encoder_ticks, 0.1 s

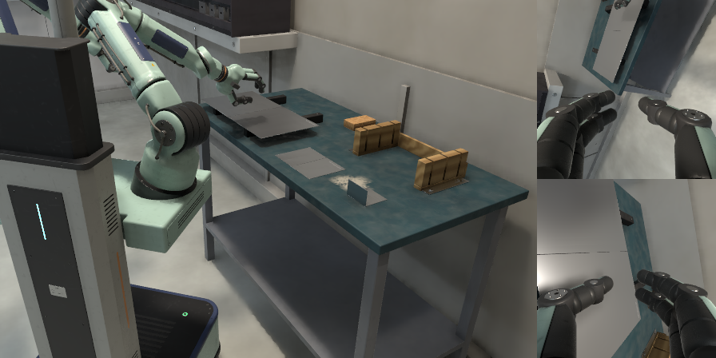R joints 105 -68 97 130 153 15 -84, 639 -249 940, 74 -42 -53, 23 -58 78, 34, tips 0 -32 176, 15 25 177, -15 25 177. L joints -24 3 -33 120 32 42 -76, 570 206 1032, 50 -55 -66, -74 12 -66, 33, tips 0 30 177, 15 -26 178, -15 -26 178. Torso joints 405. Camera -994 -728 1451, 86 22 -45, 25 -97 1
3243,1275,3150,3528,3791,2221,1089,34,0,-32,176,15,25,177,-15,25,177,1779,2084,1668,3418,2411,2522,1183,33,0,30,177,15,-26,178,-15,-26,178,405

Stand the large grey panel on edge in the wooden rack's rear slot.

3191,1232,3206,3478,3827,2047,1161,32,0,-28,176,15,25,177,-15,25,177,1769,2049,1672,3452,2383,2426,1176,30,0,27,177,15,-25,177,-15,-25,177,404
